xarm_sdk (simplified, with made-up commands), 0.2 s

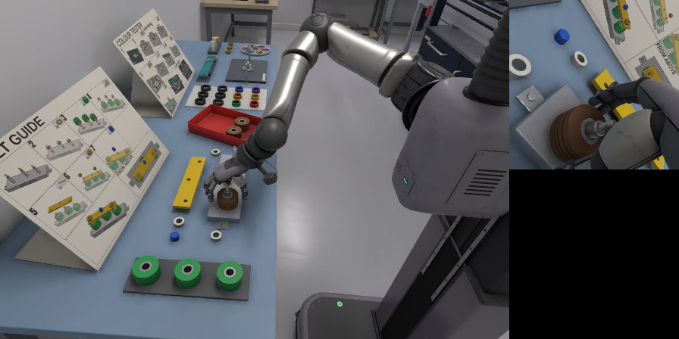R 471 -77 848, 0 0 -100, 100 10 0, 68, tips 12 -1 105, 20 79 105, 5 80 105, -8 34 55. Base. Camera 374 466 1396, 5 -77 -64, -100 -9 3
arm.set_servo_cartesian([471.0, -76.9, 848.0, 180.0, 0.1, 95.5])
arm.set_gripper_position(719)
arm.move_thumb(12.4, -1.0, 104.6)
arm.move_index(20.1, 79.4, 105.4)
arm.move_middle(4.9, 80.0, 105.5)
arm.move_ring(-8.0, 33.7, 55.4)
base.move(0.0, 0.0, 0.0)

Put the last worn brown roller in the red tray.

arm.set_servo_cartesian([470.9, -77.0, 848.0, 179.9, 0.1, 95.5])
arm.set_gripper_position(668)
arm.move_thumb(12.4, 3.0, 104.6)
arm.move_index(20.1, 75.4, 105.4)
arm.move_middle(4.9, 76.0, 105.5)
arm.move_ring(-8.1, 34.3, 54.6)
